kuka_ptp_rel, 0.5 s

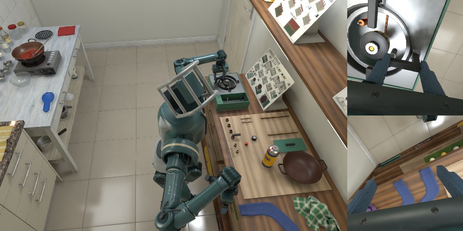R joints 43 94 -13 130 -67 111 -138, 271 -366 297, 0 0 -100, 0 100 0, 110. L joints 110 115 -103 94 -99 94 -95, 223 648 145, 3 2 -100, -96 -27 -4, 52. Torso joints 431. Base. Camera 139 -852 1390, -12 65 -75, 99 16 -1

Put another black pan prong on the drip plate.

R: PTP_REL {A1 0.02, A2 0.05, A3 -0.02, A4 0.01, A5 0.03, A6 -0.04, A7 -0.02}
L: PTP_REL {A1 -0.40, A2 0.32, A3 -1.42, A4 -0.05, A5 0.48, A6 -1.75, A7 -0.60}
L: GRIP(42.7)
